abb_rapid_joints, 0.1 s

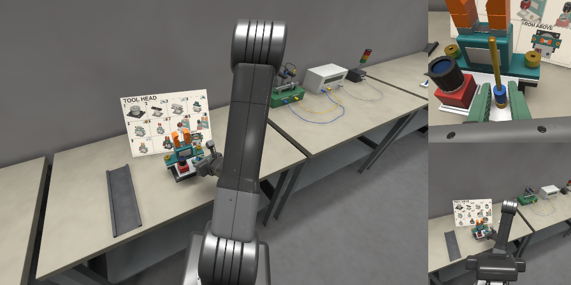R joints 3 44 120 119 51 16, 446 162 122, 56 65 -51, 76 -66 0, 22. Torso joints 539. Base. Camera -86 12 736, 72 10 -68, 14 -99 0
MoveAbsJ [3.2,44.4,120.2,118.8,51.0,15.7], vmax, fine, tool0;
g_MoveTo 22.3;
Set_torso [539.0];
Set_base [0.0,0.0,0.0];

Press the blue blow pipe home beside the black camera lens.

MoveAbsJ [4.2,43.1,120.7,117.0,51.3,16.9], vmax, fine, tool0;
g_MoveTo 27.3;
Set_base [0.0,-0.1,0.0];
